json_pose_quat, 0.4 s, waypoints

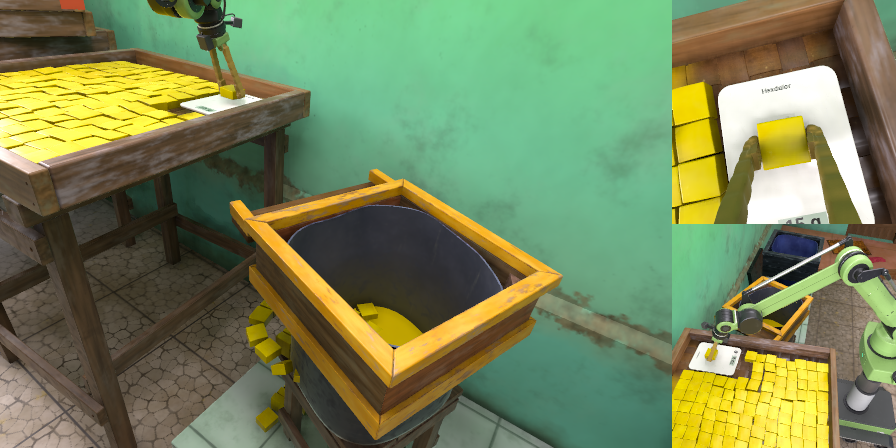R 934 325 952, 34 1 -94, 4 -100 1, 51. Camera 114 -558 1258, 73 44 -52, 56 -82 9
{"arm": {"position": [0.934, 0.325, 0.952], "rotation": [0.001, 0.985, 0.019, 0.171], "gripper": 0.051}}

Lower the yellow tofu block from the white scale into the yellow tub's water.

{"arm": {"position": [0.932, 0.307, 1.006], "rotation": [0.001, 0.984, 0.019, 0.176], "gripper": 0.046}}
